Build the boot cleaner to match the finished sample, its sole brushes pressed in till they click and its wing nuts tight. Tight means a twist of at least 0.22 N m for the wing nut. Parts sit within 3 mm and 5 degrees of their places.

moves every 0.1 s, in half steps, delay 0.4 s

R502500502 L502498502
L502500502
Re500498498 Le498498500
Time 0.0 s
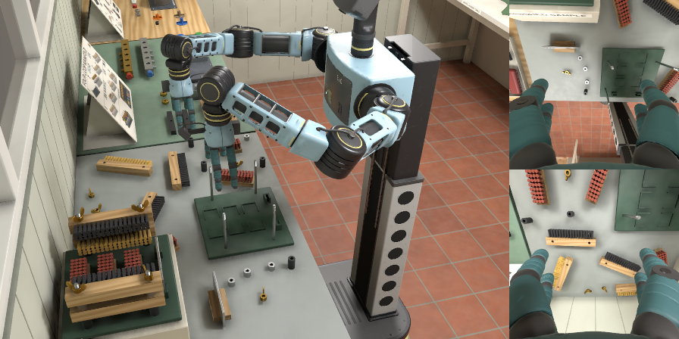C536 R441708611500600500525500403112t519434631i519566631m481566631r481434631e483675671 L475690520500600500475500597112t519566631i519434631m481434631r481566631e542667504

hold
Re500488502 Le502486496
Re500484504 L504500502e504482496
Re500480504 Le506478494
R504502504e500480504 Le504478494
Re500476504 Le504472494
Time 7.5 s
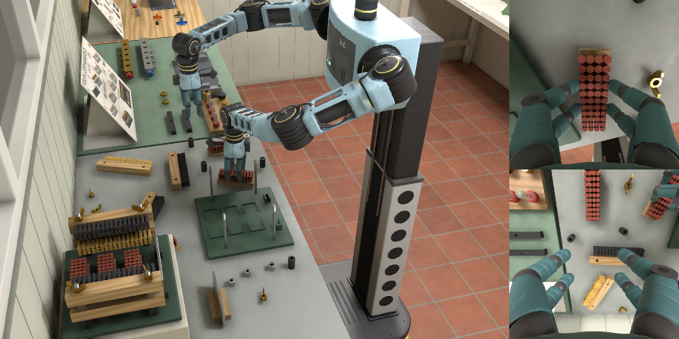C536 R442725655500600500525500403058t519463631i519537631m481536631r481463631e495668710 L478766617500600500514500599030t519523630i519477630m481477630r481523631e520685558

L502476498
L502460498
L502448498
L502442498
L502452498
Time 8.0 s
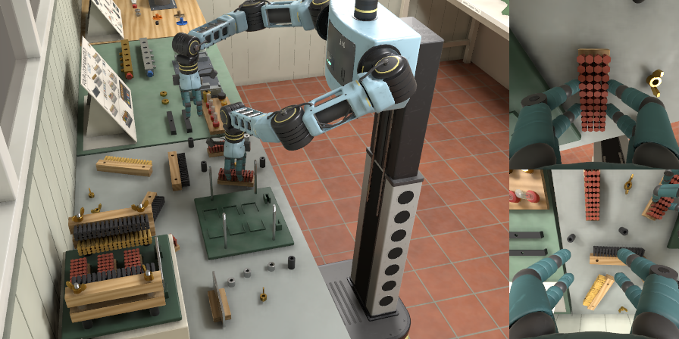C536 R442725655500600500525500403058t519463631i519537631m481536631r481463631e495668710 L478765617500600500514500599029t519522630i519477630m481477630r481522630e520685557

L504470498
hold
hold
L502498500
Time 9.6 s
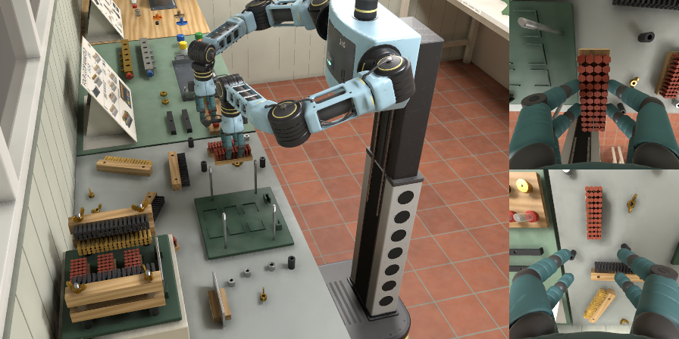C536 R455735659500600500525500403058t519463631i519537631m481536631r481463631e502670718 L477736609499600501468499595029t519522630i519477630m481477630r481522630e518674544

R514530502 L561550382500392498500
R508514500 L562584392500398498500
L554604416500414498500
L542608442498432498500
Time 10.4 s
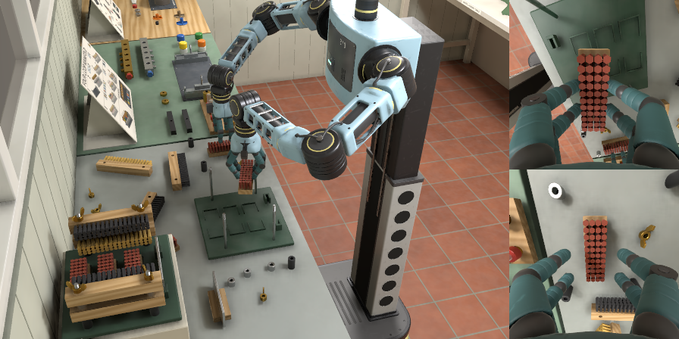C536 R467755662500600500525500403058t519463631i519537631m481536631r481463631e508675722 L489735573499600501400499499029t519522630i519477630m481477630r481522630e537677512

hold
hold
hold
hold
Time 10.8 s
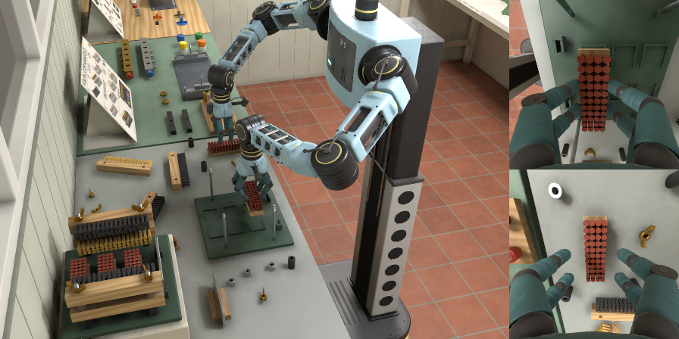C536 R467756662500600500525500403058t519463631i519537631m481536631r481463631e508675722 L492748569500600500403500477029t519522630i519477630m481477630r481522630e542682511

L502500500
hold
R502498502 L502500502
L502500502
hold
R502500500
hold
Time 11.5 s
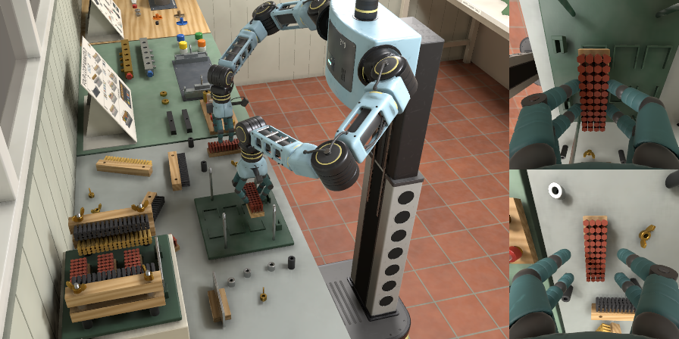C536 R467756662500600500525500403058t519463631i519537631m481536631r481463631e508675722 L493749569500600500403500476029t519522630i519477630m481477630r481522630e542682511

hold
R504516496 L502510498
R504532492 L504524498
R504546492e490516484 L504542498
R502546496 L504552498
R502536498 L502550498
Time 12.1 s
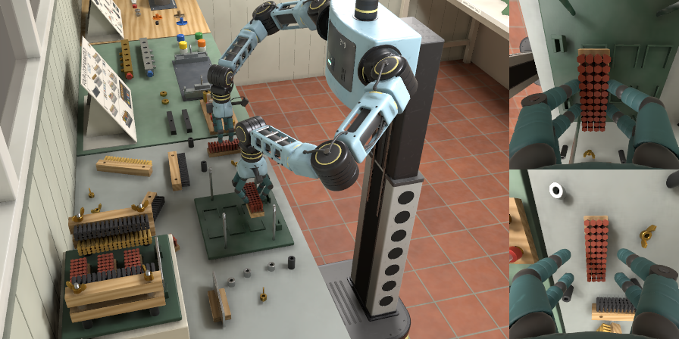C536 R467756663500600500525500403058t519463631i519537631m481536631r481463631e508675722 L492749569500600500403500476029t519522630i519477630m481477630r481522630e542682512

R504524500 L502538500
R504512500 L504528500
L504520500
L502514500
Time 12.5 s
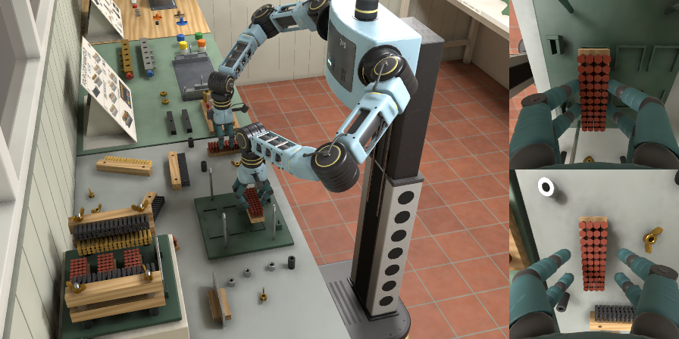C536 R467762661500600500525500403058t519463631i519537631m481536631r481463631e506677720 L493755569500600500403500476029t519522630i519477630m481477630r481522630e542685513

L502508500
hold
hold
L502500500
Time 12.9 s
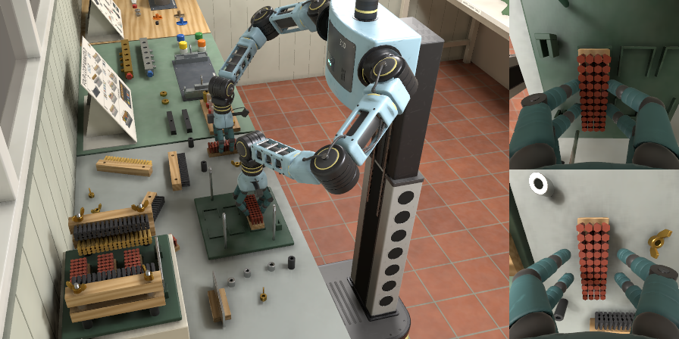C536 R467765662500600500525500403058t519463631i519537631m481536631r481463631e506678719 L493761569500600500403500476029t519522630i519477630m481477630r481522630e542687514

L502496500
L502494500
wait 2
Rt500506500i500494500m500494500r500506500 L502498500t500484495i500526489m500526489r500475490
Rt500512500i500488500m500488500r500512500 L502500500t500495499i500509498m500509498r500491498
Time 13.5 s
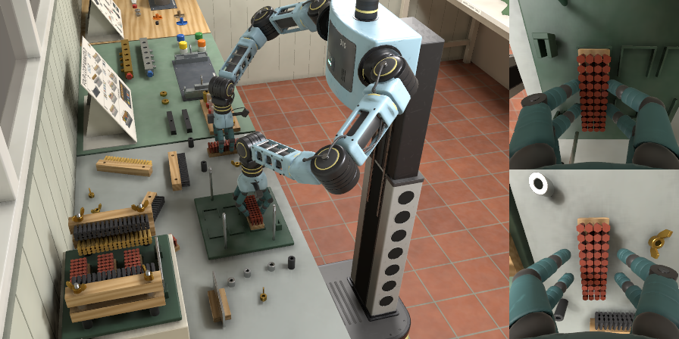C536 R467766662500600500525500403058t519463631i519537631m481536631r481463631e506678719 L493762569500600500403500476029t519522630i519477630m481477630r481522630e542687514

Rt500512500i500488500m500488500r500512500 Lt500501500i500499500m500499500r500501500
Rt500512500i500488500m500488500r500512500 L502498500t500503500i500497500m500497500r500503500
Rt500503499i500495499m500495499r500505499 L502492500t500504500i500496500m500496500r500504500
Rt500510497i500484495m500484495r500516495 L502486500
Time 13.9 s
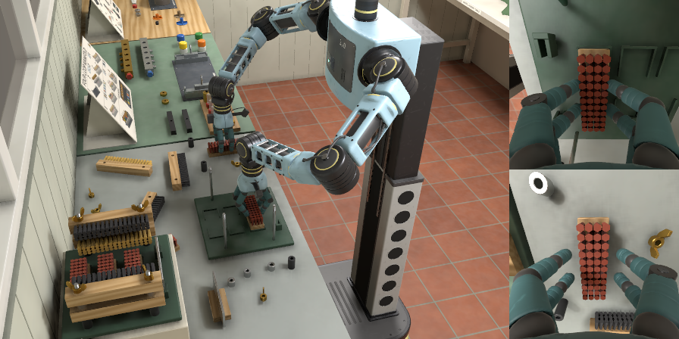C536 R467765662500600500525500403052t519466631i519534631m481534631r481466631e506678719 L493762569500600500403500476029t519522630i519477630m481477630r481522630e542687514

Rt500519493i500472488m500472488r500528488 L502482498t500502500r500503500
Rt500523491i500466484m500466484r500533484 L504482498t500502500i500498500m500498500
R502492500 L504482498r500502500
R502482500t500521491 L504484498t500502500r500502500
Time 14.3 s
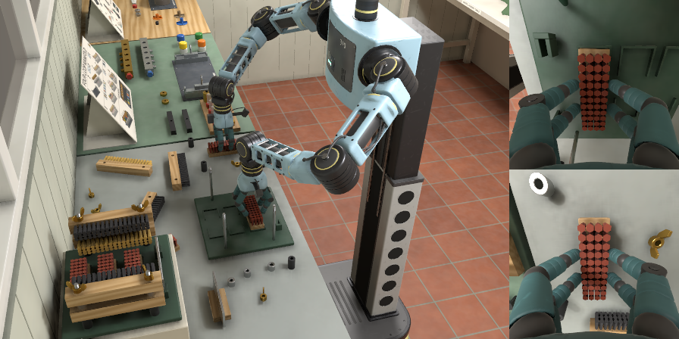C536 R467765662500600500525500403032t519476631i519524631m481524631r481476631e506678719 L493761569500600500403500476037t519526630i519473631m481473631r481526631e542687514

R502466500 L502490500
R502454498
R502446498
R502446500
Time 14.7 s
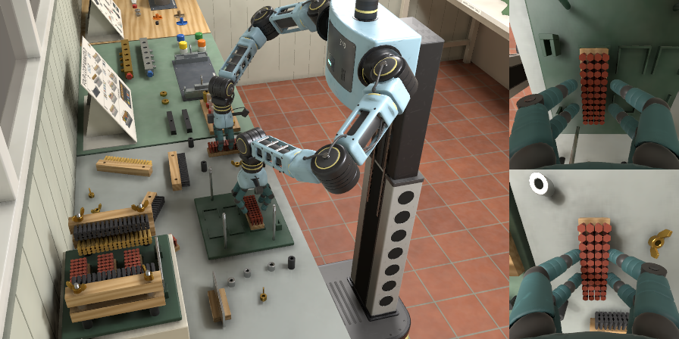C536 R467765662500600500525500403029t519478630i519523630m481523630r481478630e506678719 L493758569500600500403500476041t519528630i519471631m481471631r481528631e542686513

R502460500
hold
hold
hold
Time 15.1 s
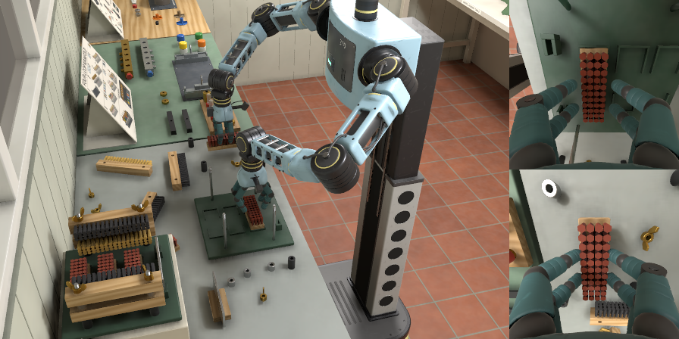C536 R467758662500600500525500403028t519478630i519523630m481523630r481478630e507676721 L493757569500600500403500476042t519529630i519471631m481471631r481529631e542685513

hold
L522484498492472498500
L544470496482442494500
L574464490474414488500
L594470484472402482500
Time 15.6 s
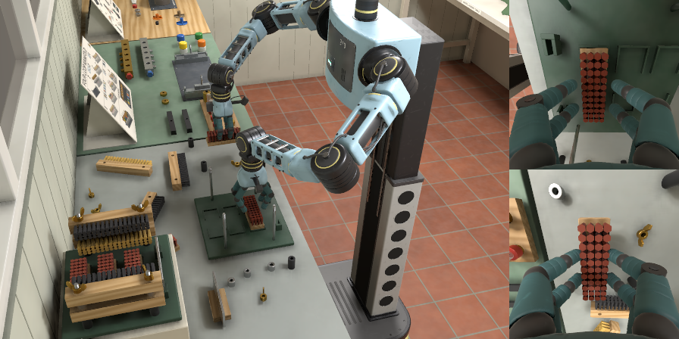C536 R467754662500600500525500403028t519478630i519523630m481523630r481478630e507674722 L493757569500600500403500476042t519529630i519471631m481471631r481529631e542685513

L610480474474394476500
L620490467476392470500
L622496457480392466500
L620500449486392464500
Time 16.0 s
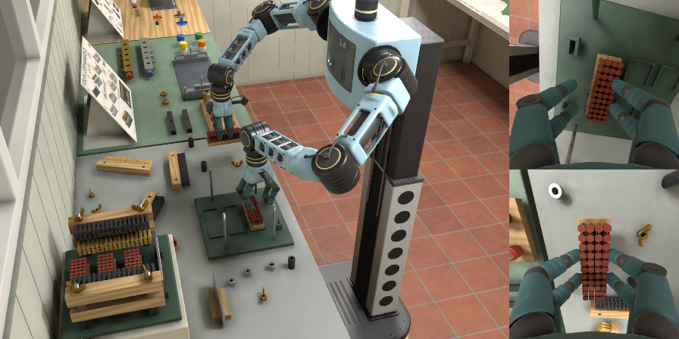C536 R467754662500600500525500403028t519478630i519523630m481523630r481478630e507674722 L498754568504600493412500452042t519529630i519471631m481471631r481529631e543686513

L614502441492392462500
L610504434496390460500
L602506430502392460500
L592506428508394462500
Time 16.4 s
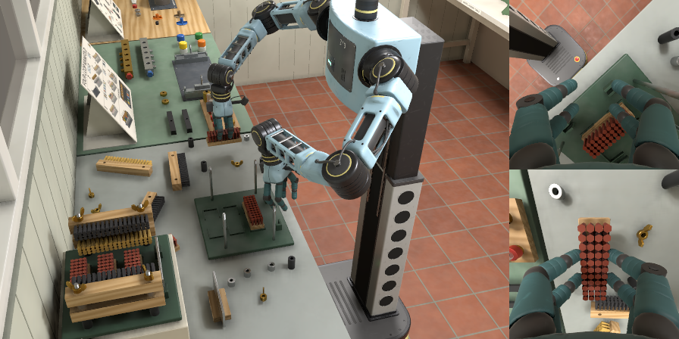C536 R467754662500600500525500403028t519478630i519523630m481523630r481478630e507674722 L518751563525596489457501410042t519529630i519471631m481471631r481529631e550688509

L580508430514400466500
L568510432516404470500
L554514440520406474500
L540514450520412480500
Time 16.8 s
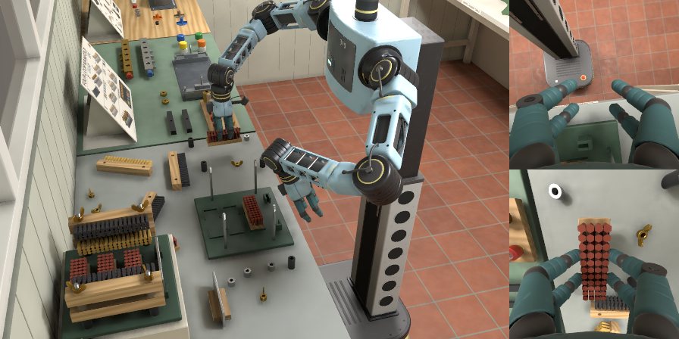C536 R467754662500600500525500403028t519478630i519523630m481523630r481478630e507674722 L537752554547588510519501402042t519529630i519471631m481471631r481529631e567684500

L524512466514438488500
hold
L504502494502488498500
hold
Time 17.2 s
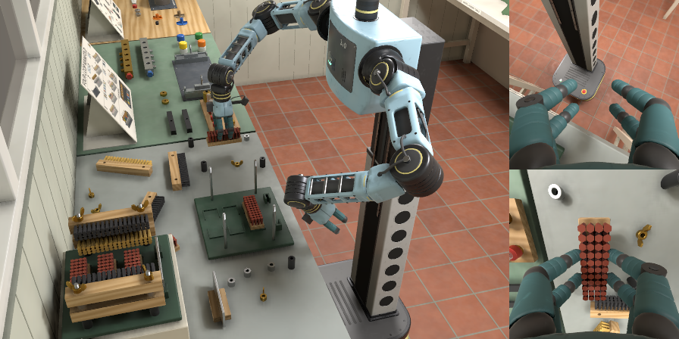C536 R467754661500600500525500403028t519478630i519523630m481523630r481478630e507674722 L549753544546576545569501428042t519529630i519471631m481471631r481529631e584672494

hold
hold
hold
hold
